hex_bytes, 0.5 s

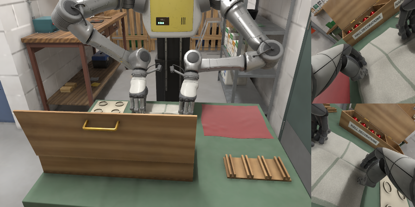R -72 522 919, 4 100 -4, -18 -3 -98, 37, tips 14 25 134, 25 78 135, 6 80 135, -11 77 131. L 101 524 884, -6 100 -3, 17 4 98, 12, tips 17 -41 131, 24 -69 134, 6 -70 134, -11 -69 131. Base. Camera 539, -1 47 88, 100 3 0

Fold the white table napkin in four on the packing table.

8018057D68168037FF9537ED76D81D80083980A8007F88028008418008057E57C781680280084B7E88B88098007BC8067FF7C57FD8007B5800800800800
